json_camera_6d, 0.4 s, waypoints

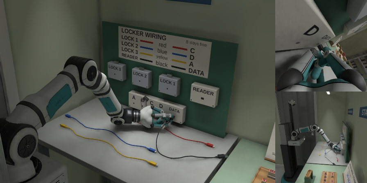R 158 125 1499, 100 4 9, 7 41 -91, 14, tips 0 18 123, -22 7 81, 11 7 142, -11 8 142, 12 14 101. Base. Camera 788, 1 -91 -41
{"arm": {"position": [0.158, 0.125, 1.499], "rotation": [0.073, -0.913, -0.401, 0.066, 0.406, -0.912], "gripper": 0.014, "thumb": [0.000, 0.018, 0.123], "index": [-0.022, 0.007, 0.081], "middle": [0.011, 0.007, 0.142], "ring": [-0.011, 0.008, 0.142], "little": [0.012, 0.014, 0.101]}, "base": [0.000, 0.000, 0.000]}

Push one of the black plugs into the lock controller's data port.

{"arm": {"position": [0.160, 0.124, 1.501], "rotation": [0.072, -0.912, -0.403, 0.069, 0.407, -0.911], "gripper": 0.027, "thumb": [0.000, 0.027, 0.109], "index": [-0.020, 0.006, 0.093], "middle": [0.014, 0.013, 0.142], "ring": [-0.014, 0.013, 0.142], "little": [0.019, 0.009, 0.093]}, "base": [0.000, 0.000, 0.000]}
